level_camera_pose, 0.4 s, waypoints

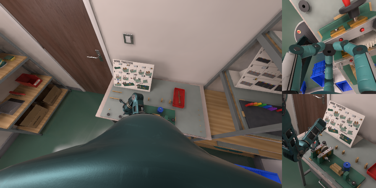R -90 790 266, 0 100 0, 94 0 35, 21, tips 0 -18 150, 16 9 150, -17 10 151. Base. Camera 919, 0 87 50, 100 0 0
R478697317500600500594500535021t500500500i500500500m500500500 B500500500

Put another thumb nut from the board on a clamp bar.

R478699317500600500594500534024t499529482i463482470m541476463
